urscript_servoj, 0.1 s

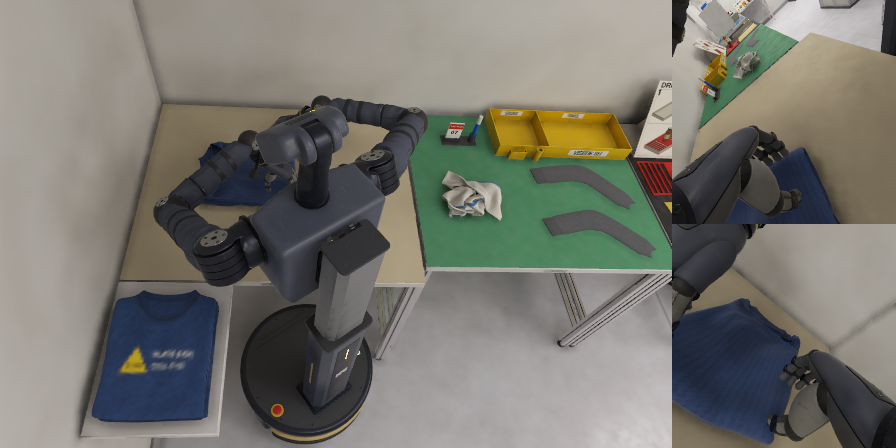R joints 58 63 -74 97 99 -38 -35, 541 -238 76, 9 12 -99, 57 81 15, 48, tips 15 15 124, 21 79 125, 4 79 126, -13 79 121, -28 82 109. L joints 61 6 -76 90 83 -77 -46, 380 -122 76, 6 8 -99, 56 83 10, 49, tips 15 -15 125, 21 -78 125, 4 -79 125, -13 -79 122, -27 -81 109. Torso joints 720. Base. Camera -466 408 1338, 41 -39 -82, -60 -80 9
servoj([1.0156, 1.0950, -1.2950, 1.7005, 1.7210, -0.6648, -0.6029]) # right
rq_move(126) # right
set_thumb([0.015, 0.015, 0.124]) # right
set_index([0.021, 0.079, 0.125]) # right
set_middle([0.004, 0.079, 0.126]) # right
set_ring([-0.013, 0.079, 0.121]) # right
set_little([-0.028, 0.082, 0.109]) # right
servoj([1.0564, 0.0980, -1.3311, 1.5686, 1.4408, -1.3477, -0.8107]) # left
rq_move(126) # left
set_thumb([0.015, -0.015, 0.125]) # left
set_index([0.021, -0.078, 0.125]) # left
set_middle([0.004, -0.079, 0.125]) # left
set_ring([-0.013, -0.079, 0.122]) # left
set_little([-0.027, -0.081, 0.109]) # left
set_torso([0.720])
set_base([0.000, 0.000, 0.0000])

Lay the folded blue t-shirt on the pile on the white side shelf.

servoj([0.9572, 1.1330, -1.2739, 1.6907, 1.7934, -0.6358, -0.7091]) # right
rq_move(124) # right
set_ring([-0.013, 0.080, 0.121]) # right
set_little([-0.027, 0.081, 0.109]) # right
servoj([1.0394, 0.0440, -1.3603, 1.5314, 1.4033, -1.3240, -0.8027]) # left
rq_move(123) # left
set_index([0.021, -0.079, 0.125]) # left
set_base([0.000, 0.000, -0.0001])
